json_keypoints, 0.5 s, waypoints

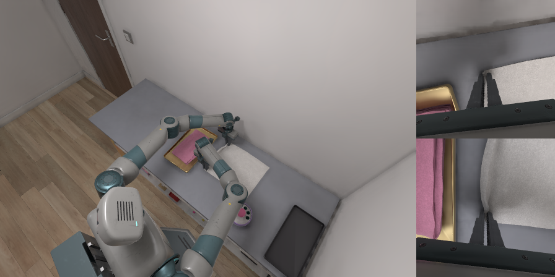R 552 209 15, 1 -5 -100, 18 -98 5, 7. L 786 250 15, 7 -4 -100, 17 -98 5, 7. Base. Camera 168 -297 1283, 35 44 -83, 76 -65 -1
{"right": {"points": [551.5, 215.0, 135.0, 550.0, 221.7, 14.5, 554.9, 195.4, 15.9]}, "left": {"points": [778.0, 254.0, 135.1, 788.3, 236.1, 16.1, 783.5, 263.1, 14.8]}, "base": [0.0, 0.0, 0.000]}

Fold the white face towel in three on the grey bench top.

{"right": {"points": [554.5, 198.0, 153.7, 553.6, 206.7, 33.5, 557.7, 185.4, 33.9]}, "left": {"points": [779.7, 238.8, 152.0, 790.2, 224.8, 32.5, 785.3, 252.5, 32.1]}}
